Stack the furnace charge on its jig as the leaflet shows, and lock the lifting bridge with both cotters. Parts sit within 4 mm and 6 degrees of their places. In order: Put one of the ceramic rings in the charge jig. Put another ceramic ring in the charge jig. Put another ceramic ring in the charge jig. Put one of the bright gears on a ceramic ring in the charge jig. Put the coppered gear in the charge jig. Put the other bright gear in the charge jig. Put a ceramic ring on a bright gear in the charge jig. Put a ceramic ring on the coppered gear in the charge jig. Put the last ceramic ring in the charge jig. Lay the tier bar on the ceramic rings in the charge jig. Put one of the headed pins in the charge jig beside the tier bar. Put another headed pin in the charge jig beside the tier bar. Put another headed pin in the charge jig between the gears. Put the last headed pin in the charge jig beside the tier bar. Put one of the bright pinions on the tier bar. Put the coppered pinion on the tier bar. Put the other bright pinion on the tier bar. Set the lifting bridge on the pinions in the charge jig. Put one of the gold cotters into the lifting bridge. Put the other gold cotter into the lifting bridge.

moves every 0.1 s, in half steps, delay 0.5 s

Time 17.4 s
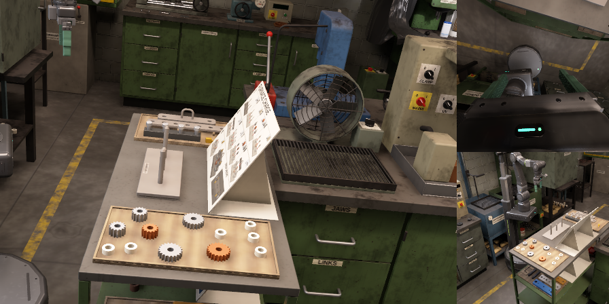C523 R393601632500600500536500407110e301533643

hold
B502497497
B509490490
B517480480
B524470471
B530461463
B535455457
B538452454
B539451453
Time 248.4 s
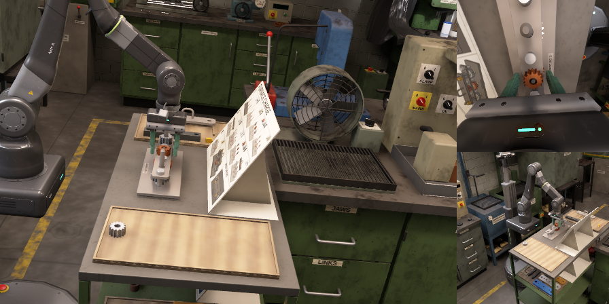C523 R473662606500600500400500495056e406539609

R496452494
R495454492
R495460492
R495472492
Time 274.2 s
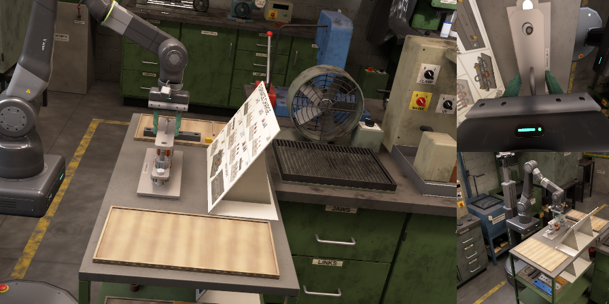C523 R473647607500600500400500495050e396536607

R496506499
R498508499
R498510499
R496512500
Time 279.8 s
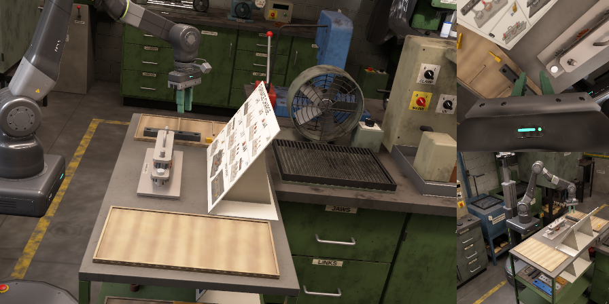C523 R484644653510599495451501413028e403541626

R528526534500468494500
R528526534500468496500
R527526531500468496500
R525526531500470496500
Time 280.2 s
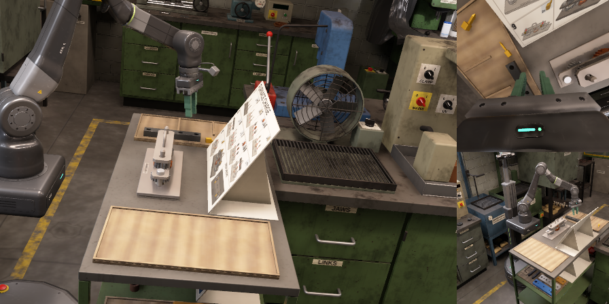C523 R490650660514599497474501403028e409545631

R521528525500474496500
R519532518501480496500
R516532508501488498500
R514530503501494498500
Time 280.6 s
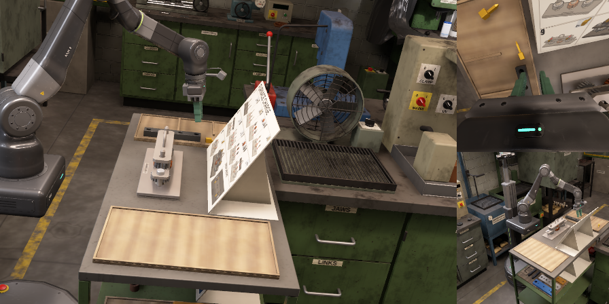C523 R497657668518598500499500400028e415550636

R509524499
R506518496501498498500
R502512494
R501508496500500500500
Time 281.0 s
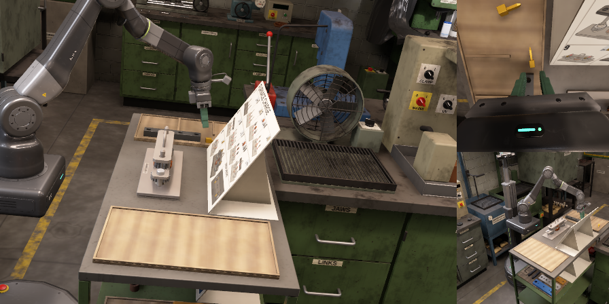C523 R502664673520598504517500401028e421555640

hold
hold
hold
hold
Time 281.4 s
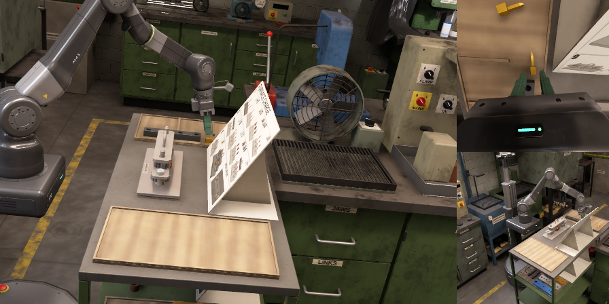C523 R504669673521598504520500402028e423557641

hold
hold
hold
R499500497
R499506497
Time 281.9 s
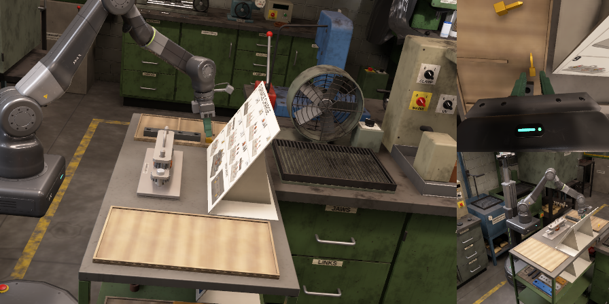C523 R504670673520598504519500402028e424557642

R500514500
R500518500
R498518499
R497516497
R499510497
R501504498
hold
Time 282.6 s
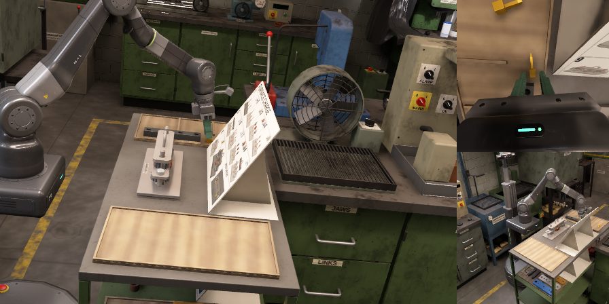C523 R505673674520598504519500402028e425559643

hold
R496498499500500500479
hold
hold
